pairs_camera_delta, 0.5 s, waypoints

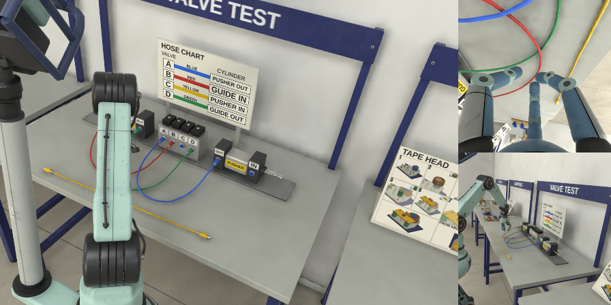R -432 19 1443, -27 59 76, -77 33 -54, 19, tips 0 -31 147, 8 5 147, -10 6 147. Base. Camera 1032, 11 -79 -60

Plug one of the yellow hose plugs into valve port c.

position x=-195 y=+7 z=+6 rotation rx=+2.7 ry=-22.4 rz=-17.1 thumb thumb_x=+0 thumb_y=+0 thumb_z=+0 index index_x=+0 index_y=+1 index_z=+0 middle middle_x=+0 middle_y=+0 middle_z=+0 | base forward=+0 left=+0 turn_left=+0.0
